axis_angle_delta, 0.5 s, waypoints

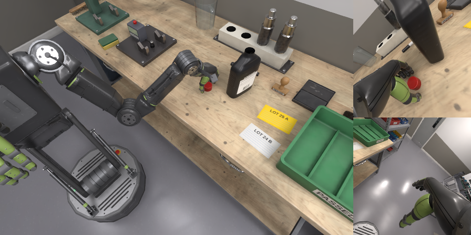R 358 49 515, 0 0 -100, 100 0 0, 96, tips 15 -12 123, 21 106 124, 4 106 125, -13 107 122, -28 104 102. L 363 640 173, 2 -1 -100, 1 -100 1, 59, tips 15 -10 124, 21 -83 125, 4 -83 125, -12 -84 122, -27 -86 109. Camera 701 176 834, -42 33 -85, 72 69 -9

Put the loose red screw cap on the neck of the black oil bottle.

right position: 0.0 0.0 0.0
left position: 0.0 -0.1 -0.3; gripper: 5.7; thumb: 0.0 -0.3 0.0; index: 0.0 0.3 0.0; middle: 0.0 0.3 0.0; ring: 0.0 0.3 0.0; little: 0.0 0.3 0.0
